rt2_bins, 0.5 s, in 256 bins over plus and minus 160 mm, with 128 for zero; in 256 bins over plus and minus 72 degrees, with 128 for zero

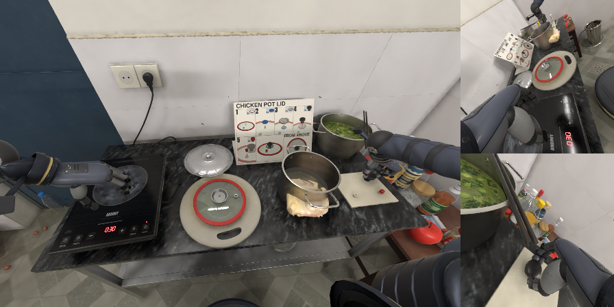R 382 -702 41, 0 0 -100, -12 -99 0, 32, tips 15 22 124, 24 70 126, 6 69 125, -10 40 64, -21 39 58. L 471 200 173, 0 0 -100, -26 96 0, 60, tips 15 -10 125, 21 -84 125, 4 -84 125, -12 -85 122, -27 -87 109. Base. Head -18 43. Camera 129 -26 576, 69 -23 -68, -31 -95 0

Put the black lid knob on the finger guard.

0 129 128 145 128 128 128 211 128 132 127 128 125 127 128 125 128 128 128 124 128 129 126 128 128 128 128 128 128 96 128 128 128 128 128 128 128 128 128 128 128 128 128 128 128 128 128 128 128 128
